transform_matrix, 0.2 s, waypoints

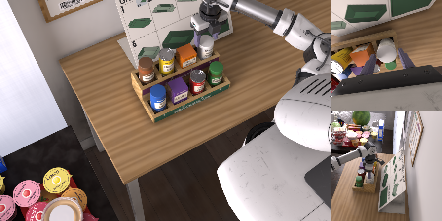R 703 -173 986, 0 0 -100, -12 -99 0, 61. Base. Camera 71 437 2067, 39 -27 -88, -57 -82 0
matrix: 0.993 -0.119 0.004 0.703 -0.119 -0.993 0.001 -0.173 0.004 -0.001 -1.000 0.986; gripper: 0.061
base: 0.000 0.000 0.000

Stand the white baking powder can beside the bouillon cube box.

matrix: 0.995 -0.101 0.004 0.702 -0.101 -0.995 0.001 -0.172 0.004 -0.001 -1.000 1.011; gripper: 0.066
